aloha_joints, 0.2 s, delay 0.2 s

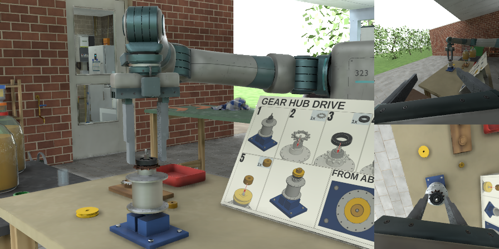R joints 96 41 -83 71 -90 102 155, 719 -351 163, 0 0 -100, -83 56 0, 54. L joints 44 42 7 87 -67 87 -42, 652 356 302, 35 -93 -10, -93 -35 4, 128. Torso joints 600. Base. Camera 1398 176 333, -84 -53 -12, -53 85 -1
[0.762, 0.735, 0.128, 1.516, -1.165, 1.526, -0.728, 1.00, 1.673, 0.707, -1.442, 1.244, -1.565, 1.777, 2.713, 0.42, 0.600, 0.000, 0.000, 0.000]

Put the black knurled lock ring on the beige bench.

[0.762, 0.735, 0.128, 1.516, -1.165, 1.526, -0.728, 1.00, 1.674, 0.705, -1.442, 1.241, -1.565, 1.778, 2.712, 0.06, 0.600, 0.000, 0.000, 0.000]
